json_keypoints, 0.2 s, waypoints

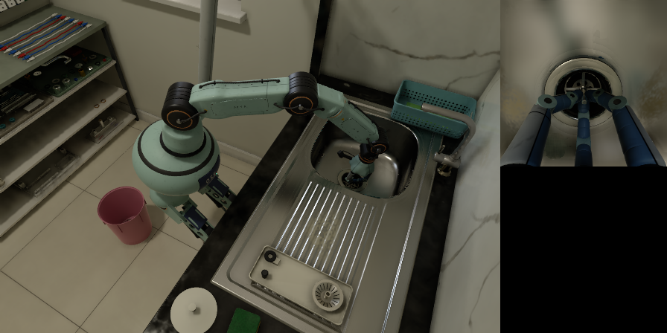R 527 290 647, -10 3 -99, 50 87 -2, 0, tips 0 -9 146, 8 6 146, -4 3 145. Base. Camera 548 -624 1714, -31 56 -77, 88 47 -1
{"arm": {"points": [539.1, 285.8, 765.9, 521.8, 281.2, 646.8, 531.8, 298.6, 646.3], "thumb": [0.0, -9.2, 145.8], "index": [7.7, 5.5, 146.5], "middle": [-4.0, 2.5, 145.4]}, "base": [0.0, 0.0, 0.000]}

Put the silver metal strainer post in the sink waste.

{"arm": {"points": [539.2, 284.8, 762.3, 521.9, 280.2, 643.2, 531.9, 297.5, 642.7], "thumb": [2.0, 5.2, 137.8], "index": [-9.4, -13.5, 130.5], "middle": [1.1, 1.6, 142.8]}, "base": [0.0, -0.3, 0.000]}
